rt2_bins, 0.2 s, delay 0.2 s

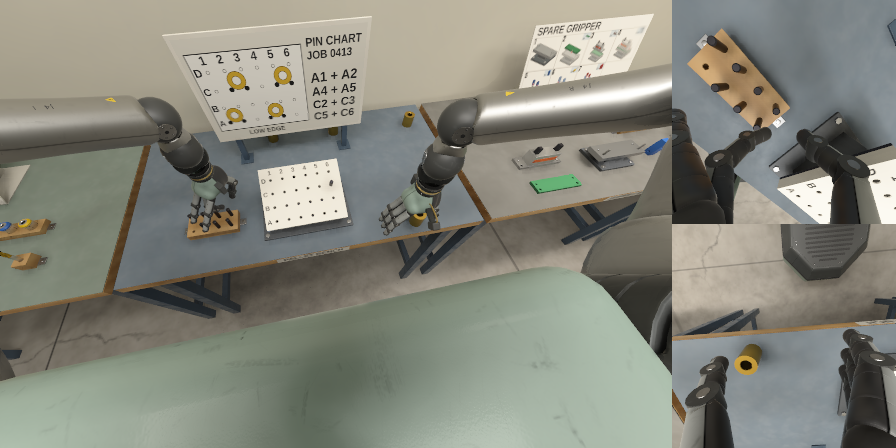R 402 -284 944, 0 0 -100, 0 100 0, 126, tips 0 -75 145, 23 74 147, 0 74 147, -23 74 147. L 582 236 933, 14 2 -99, 71 -70 9, 28, tips 0 24 145, 23 -102 129, 0 -22 146, -23 -102 129. Base. Camera 120 -13 1513, 48 -10 -87, -20 -98 0

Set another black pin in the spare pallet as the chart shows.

0 128 128 128 128 128 128 0 128 128 128 128 128 128 128 128 128 128 128 128 130 163 124 126 138 128 198 128 128 128 128 128 128 128 128 128 128 128 128 128 128 128
